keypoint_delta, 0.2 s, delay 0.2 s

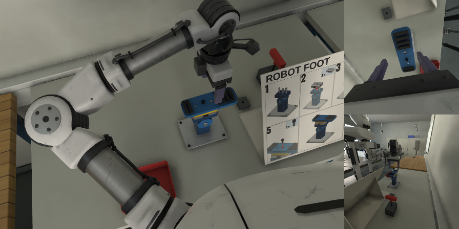R 63 564 412, 0 100 0, 29 0 -96, 80. Base. Camera 785, -7 86 50, 100 8 0

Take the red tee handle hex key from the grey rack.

R560489565495499518506499480 B500500500
